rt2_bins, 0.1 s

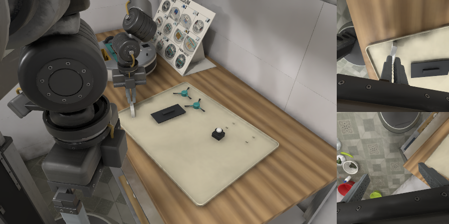R 349 -167 336, 0 0 -100, 0 100 0, 110. L 226 378 73, 0 0 -100, 94 35 0, 6. Base. Camera 478 -370 668, -12 76 -64, 99 16 0

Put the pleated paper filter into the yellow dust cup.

0 128 128 128 128 128 128 0 128 128 128 128 128 128 237 128 128 128
